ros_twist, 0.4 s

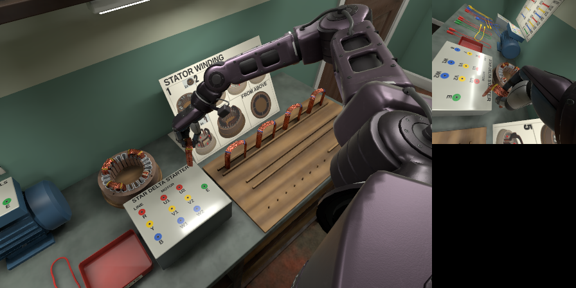R 438 -303 181, -8 11 -99, 80 60 0, 0, tips 13 29 104, 14 45 105, 5 37 58, -8 34 51, -18 34 46. Base. Camera 161 58 674, 32 -59 -74, -90 -43 -4

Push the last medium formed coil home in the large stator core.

twist: {linear: {x: 0.147, y: 0.079, z: -0.005}, angular: {x: 0.00, y: 0.01, z: -0.55}}
gripper: {position: 0.000}
thumb: {thumb_x: 0.000, thumb_y: 0.000, thumb_z: 0.000}
index: {index_x: 0.000, index_y: 0.000, index_z: 0.000}
middle: {middle_x: 0.000, middle_y: 0.000, middle_z: 0.000}
ring: {ring_x: 0.000, ring_y: 0.000, ring_z: 0.000}
little: {little_x: 0.000, little_y: 0.000, little_z: 0.000}
cmd_vel: {linear: {x: 0.000, y: 0.000}, angular: {z: 0.000}}
